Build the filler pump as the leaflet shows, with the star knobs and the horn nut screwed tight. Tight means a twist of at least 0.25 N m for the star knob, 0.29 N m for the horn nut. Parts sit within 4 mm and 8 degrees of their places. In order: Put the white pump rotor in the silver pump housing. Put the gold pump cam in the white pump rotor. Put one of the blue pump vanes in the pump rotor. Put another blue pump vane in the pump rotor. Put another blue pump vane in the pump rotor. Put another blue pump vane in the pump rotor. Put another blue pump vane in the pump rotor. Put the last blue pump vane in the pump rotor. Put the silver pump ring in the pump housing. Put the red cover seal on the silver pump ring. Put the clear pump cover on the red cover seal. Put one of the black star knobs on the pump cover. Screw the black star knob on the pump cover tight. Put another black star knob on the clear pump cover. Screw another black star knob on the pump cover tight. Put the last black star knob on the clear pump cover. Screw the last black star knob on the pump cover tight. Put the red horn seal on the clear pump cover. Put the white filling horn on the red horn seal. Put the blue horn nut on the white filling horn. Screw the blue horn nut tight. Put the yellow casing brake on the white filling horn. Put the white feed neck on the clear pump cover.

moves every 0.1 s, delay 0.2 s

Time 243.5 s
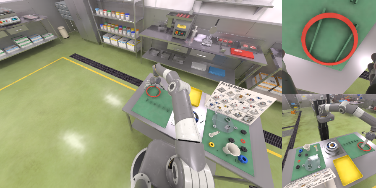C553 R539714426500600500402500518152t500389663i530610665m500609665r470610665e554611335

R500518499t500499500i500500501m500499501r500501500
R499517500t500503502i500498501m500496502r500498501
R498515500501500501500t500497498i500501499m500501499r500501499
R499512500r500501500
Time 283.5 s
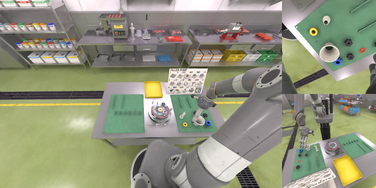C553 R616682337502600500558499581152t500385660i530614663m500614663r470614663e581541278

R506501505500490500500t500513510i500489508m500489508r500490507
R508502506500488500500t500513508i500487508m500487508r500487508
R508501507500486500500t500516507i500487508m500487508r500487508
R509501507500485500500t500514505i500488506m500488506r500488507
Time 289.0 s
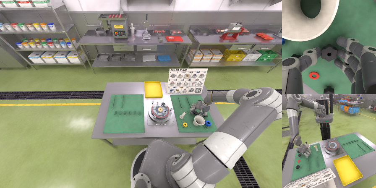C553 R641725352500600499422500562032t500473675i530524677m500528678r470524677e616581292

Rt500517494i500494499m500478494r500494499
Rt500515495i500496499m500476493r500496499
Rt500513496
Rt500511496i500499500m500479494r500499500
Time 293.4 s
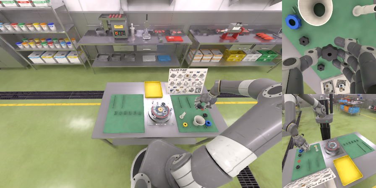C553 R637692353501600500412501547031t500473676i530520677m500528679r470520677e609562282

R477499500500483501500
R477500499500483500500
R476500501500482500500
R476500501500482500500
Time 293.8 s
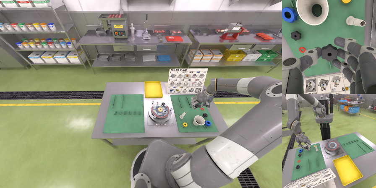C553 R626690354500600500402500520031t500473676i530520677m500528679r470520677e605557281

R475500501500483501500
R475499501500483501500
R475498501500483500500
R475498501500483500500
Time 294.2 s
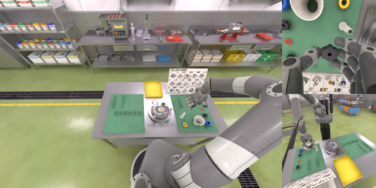C553 R617690355500600500400500496031t500473676i530520677m500528679r470520677e604556281

R476498502500482500500
R476499501500482500500
R476500501500483500500
R475500500499483500500
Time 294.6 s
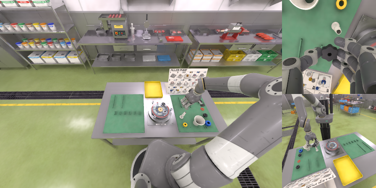C553 R604689356500600500406500466031t500473676i530520677m500528679r470520677e601554282

R475500500499482500500
R475500500500482501500
R476499501500483501500
R476499501500483500500
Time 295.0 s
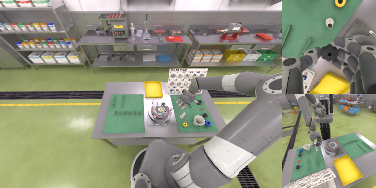C553 R593690356500600500419500442031t500473676i530520677m500528679r470520677e599553283

R475502501500482500500e499502505
R476506501500483500500
R478512501500484500500
R480515501500486501500
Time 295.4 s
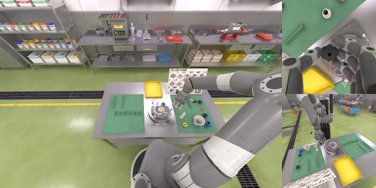C553 R582691357500600500437500422031t500473676i530520677m500528679r470520677e598554286

R484513501500489501500
R490509501501491500500
R495504500
R498501500500499500500
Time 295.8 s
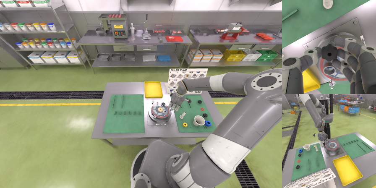C553 R575696358500600500452500412031t500473676i530520677m500528679r470520677e597558290

R500500500
hold
hold
hold
R500500499
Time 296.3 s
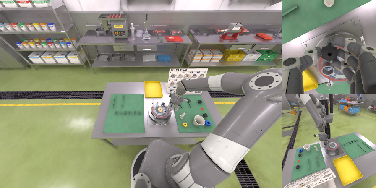C553 R575697358500600500453500412031t500473676i530520677m500528679r470520677e597558290

R500501499
R499501499
R499501499
R500502499
R500502499
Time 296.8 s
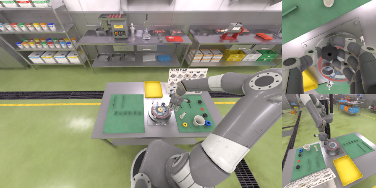C553 R574697357500600500453500412031t500473676i530520677m500528679r470520677e597558291

R500501499
hold
R500500499
hold
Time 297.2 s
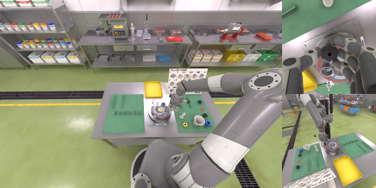C553 R575698357500600500453500412031t500473676i530520677m500528679r470520677e597558291

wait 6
R500501501
hold
hold
R499500500
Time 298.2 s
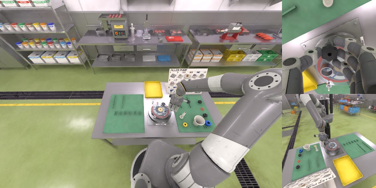C553 R574698357500600500453500412031t500473676i530520677m500528679r470520677e597558291

hold
hold
hold
R500500500
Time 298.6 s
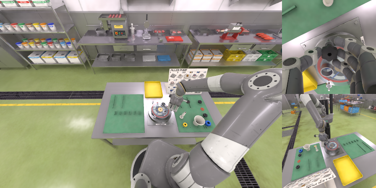C553 R574698357500600500453500412031t500473676i530520677m500528679r470520677e597558291

hold
R500501500
R500502500
R500502500
R500502500
hold
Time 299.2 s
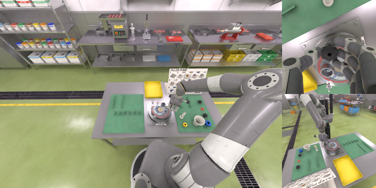C553 R574699357500600500453500412031t500473676i530520677m500528679r470520677e597559292

R500501500
R500501500
R500501500
hold
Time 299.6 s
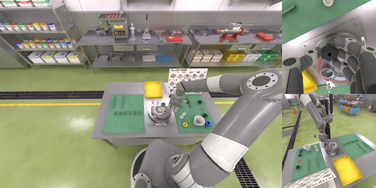C553 R574700357500600500453500412031t500473676i530520677m500528679r470520677e597559292

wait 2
R500501500
hold
R500501500
R500501500
R500501500
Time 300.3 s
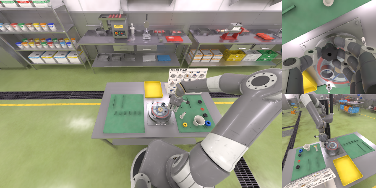C553 R574700357500600500453500412031t500473676i530520677m500528679r470520677e598559292

hold
hold
R500501500
R500502500
R500502500
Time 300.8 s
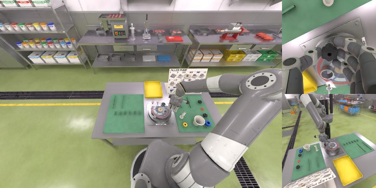C553 R574701357500600500453500412031t500473676i530520677m500528679r470520677e598560293

hold
R500501500
R499501500
hold
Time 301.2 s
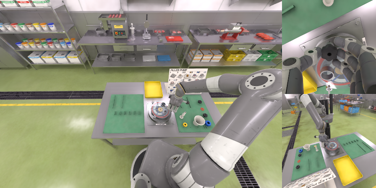C553 R574701357500600500453500412031t500472676i530520677m500527679r470520677e598560293

hold
hold
R499501500
R499502500
hold
R500502500
hold
Rm500491497
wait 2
R500502500500508500500
R500502500500518500500
R500502500500528500500
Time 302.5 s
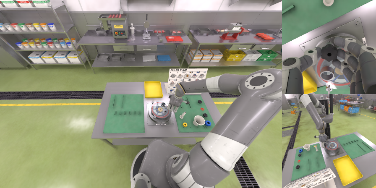C553 R575702357500600500452500412031t500472676i530520677m500527678r470520677e597560293

R500502500500536500500
R500502500500539500500
R500501499500540500500
R500501499500540500500
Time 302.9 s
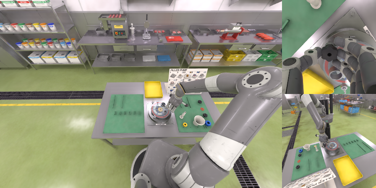C553 R575702357500600500418500443031t500473676i530520677m500527678r470520677e593558294

R500502500500540500500
R500502500499540500500
R500501500500540500500
R500502500500540500500
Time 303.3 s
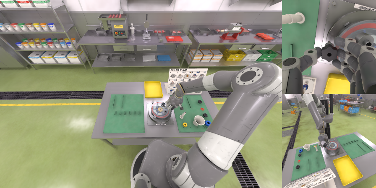C553 R575702356500600500400500499031t500472676i530520677m500527678r470520677e587555296

R499502500500540500500
R500502500500540500500e490498503
R500502500500540500500
R499501500500540500500
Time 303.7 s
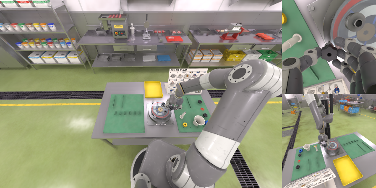C553 R575702356500600500417500556031t500472676i530520677m500527678r470520677e582553297

R499501500500540500500
R499501500500540500500
R500501500500540500500
R500501499500540500500
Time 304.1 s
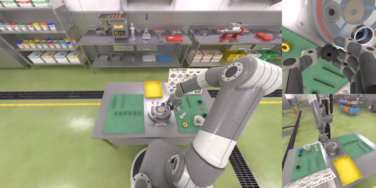C553 R574702355500600500464500593031t500472676i530520677m500527678r470520677e576552299

R499501499500540500500
R499501499500540500500
R500501499500540500500
R500501499500540500500
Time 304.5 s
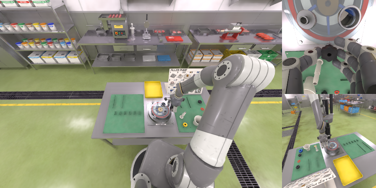C553 R574702355500600500524500597031t500472676i530520677m500527678r470520677e570551300

R499501500500540500500
R500501500500540500500t500506498m500492498
R500501500500540500500
R500501500500539500500m500491498
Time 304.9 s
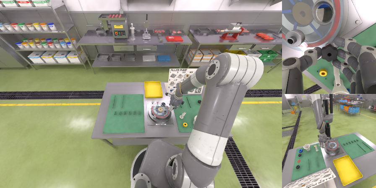C553 R573702355500600500575500566031t500472676i530520677m500527678r470520677e563550302

R500501500500539500500
R500501500500540500500
R500501500500540500500
R500501500500539499500
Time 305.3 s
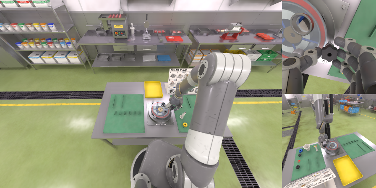C553 R573702356499600500599501511031t500473676i530520677m500528678r470520677e557551303

R500501500500539500500
R500501500500539500500
R500501500500538500500
R500501500500531500500e490502503
